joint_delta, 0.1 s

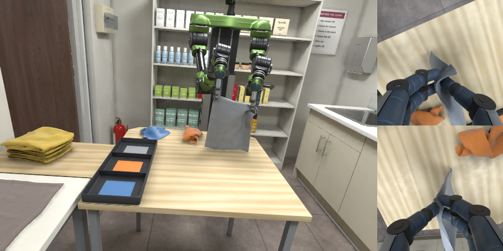R joints -10 36 102 -15 -92 -167, 685 -152 302, 14 -3 -99, -98 17 -14, 0, tips 0 -6 146, 12 4 146, -12 5 148. L joints -15 37 91 9 -81 166, 706 37 257, 13 -2 -99, 86 -50 13, 0, tips 0 8 145, 12 -7 146, -12 -6 147. Torso joints 646. Base. Camera 1784 -359 534, -94 7 -34, 4 100 8

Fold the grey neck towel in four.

R495471539502484497500t500527483i500481489m500477487 L497466546498481506500t500474484i500520490m500521489 B500500500
